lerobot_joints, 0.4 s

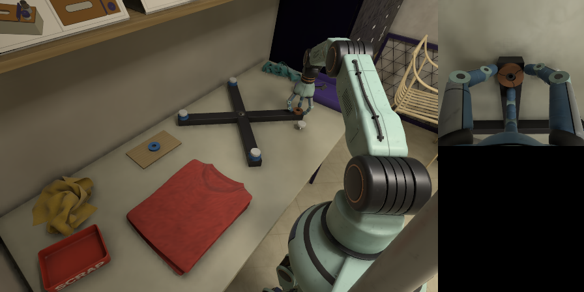R joints 55 67 52 4 60 -163, 383 -554 52, 0 1 -100, -28 96 1, 53, tips 0 -35 146, 30 17 146, -29 17 146. Torso joints 321. Base. Camera 65 472 761, 44 -57 -70, -77 -64 4
{"j1.pos": 54.9, "j2.pos": 66.6, "j3.pos": 52.1, "j4.pos": 4.1, "j5.pos": 59.6, "j6.pos": -163.3, "grip.pos": 37, "thumb_x.pos": 0.0, "thumb_y.pos": -35.0, "thumb_z.pos": 146.0, "index_x.pos": 29.7, "index_y.pos": 17.0, "index_z.pos": 145.9, "middle_x.pos": -29.3, "middle_y.pos": 17.0, "middle_z.pos": 145.9, "t1.pos": 321.0, "forward.pos": 0.0, "left.pos": 0.0, "turn_left.pos": 0.0}

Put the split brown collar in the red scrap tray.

{"j1.pos": 54.9, "j2.pos": 67.3, "j3.pos": 51.6, "j4.pos": 4.2, "j5.pos": 59.4, "j6.pos": -162.2, "grip.pos": 21, "thumb_x.pos": 0.0, "thumb_y.pos": -27.4, "thumb_z.pos": 146.7, "index_x.pos": 24.0, "index_y.pos": 14.4, "index_z.pos": 146.4, "middle_x.pos": -21.9, "middle_y.pos": 12.6, "middle_z.pos": 146.3, "t1.pos": 321.0, "forward.pos": 0.0, "left.pos": -0.2, "turn_left.pos": 0.0}
